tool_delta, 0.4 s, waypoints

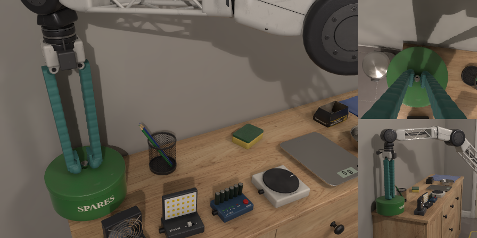R -239 515 646, 0 100 0, 90 0 44, 20. Camera 630, 0 52 85, 100 0 0

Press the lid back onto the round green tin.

R501500502500500500514
